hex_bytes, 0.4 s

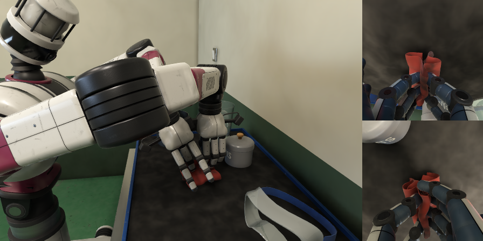R 74 326 563, 0 100 0, 30 0 -95, 3, tips 0 -8 145, 23 1 146, 0 12 148, -23 3 147. L 20 327 543, 36 93 10, -30 1 95, 1, tips 0 11 146, 23 -90 138, 0 -8 148, -23 -90 139. Camera 1341, 0 34 94, 100 1 0

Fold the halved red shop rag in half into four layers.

7E97CA6E0800800800FFF8008008008008008008008008008008008007B48336E27DA7ED810FFF800800800800800800800800800800800800
